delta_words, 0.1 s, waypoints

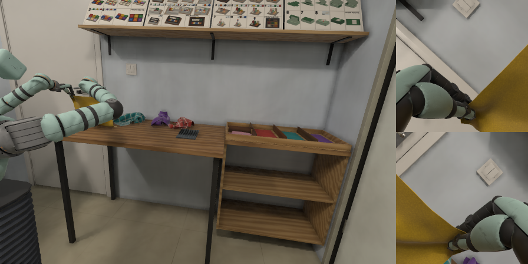R -577 160 1237, 4 82 57, 5 -57 82, 0, tips 13 36 105, 18 41 105, 5 38 106. L -801 159 1271, 14 82 55, -20 57 -80, 0, tips 12 -36 106, 18 -43 106, 4 -36 104. Base. Camera 1158, 2 27 96, 100 -6 0

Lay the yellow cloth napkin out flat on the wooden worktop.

R left 4 down 38 near 38 tipnear 1 ccw 3t502525489i498485493m499492495 L left 9 down 38 near 37 tipnear 1 cw 3 tipleft 1t503474488i498517492m500504497 B501500500
